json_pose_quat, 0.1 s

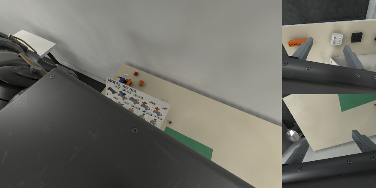R 357 -478 549, 0 0 -100, 0 100 0, 110. L 197 509 68, 0 0 -100, 98 -21 0, 78. Base. Head 32 62. Camera 105 34 831, 40 25 -88, 53 -85 0
{"right": {"position": [0.357, -0.478, 0.549], "rotation": [0.000, 0.000, -1.000, -0.001], "gripper": 0.110}, "left": {"position": [0.197, 0.509, 0.068], "rotation": [0.000, -0.778, -0.628, -0.002], "gripper": 0.078}, "base": [0.000, 0.000, 0.000], "head": [0.557, 1.080]}

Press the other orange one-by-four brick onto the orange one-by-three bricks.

{"left": {"position": [0.138, 0.499, 0.059], "rotation": [0.001, -0.714, -0.700, -0.002]}}
